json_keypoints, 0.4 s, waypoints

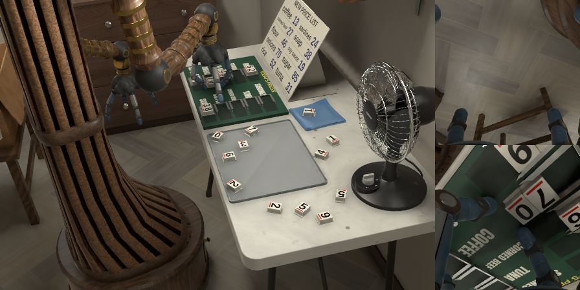R 452 72 776, 0 0 -100, 97 -24 0, 44, tips 0 -32 179, 146 0 157, 0 32 179, -146 0 157. L 198 419 567, 0 0 -100, 0 -100 0, 195, tips 0 110 179, 110 0 179, 0 -110 179, -110 0 179. Base. Camera -242 -1572 1774, 31 75 -58, 90 -44 -8
{"right": {"points": [451.3, 71.9, 896.2, 420.5, 80.1, 776.1, 483.1, 64.7, 776.3], "thumb": [0.0, -32.1, 178.7], "index": [146.0, -0.2, 157.4], "middle": [-0.3, 32.0, 178.8], "ring": [-146.4, -0.2, 157.2]}, "left": {"points": [198.1, 419.1, 686.9, 197.9, 311.4, 566.9, 197.9, 526.8, 566.9], "thumb": [0.0, 109.8, 178.8], "index": [109.8, 0.0, 178.8], "middle": [0.0, -109.8, 178.8], "ring": [-109.8, 0.0, 178.8]}, "base": [0.0, 0.0, 0.000]}

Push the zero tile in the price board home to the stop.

{"right": {"points": [450.9, 67.2, 896.5, 420.2, 75.0, 776.4, 482.8, 59.5, 776.6], "thumb": [0.0, -32.3, 178.7], "index": [145.5, -0.2, 157.9], "middle": [-0.3, 32.1, 178.8], "ring": [-145.5, -0.2, 157.8]}, "left": {"points": [198.2, 419.1, 686.8, 198.0, 311.5, 566.7, 198.0, 526.9, 566.9]}, "base": [0.0, 0.1, 0.000]}
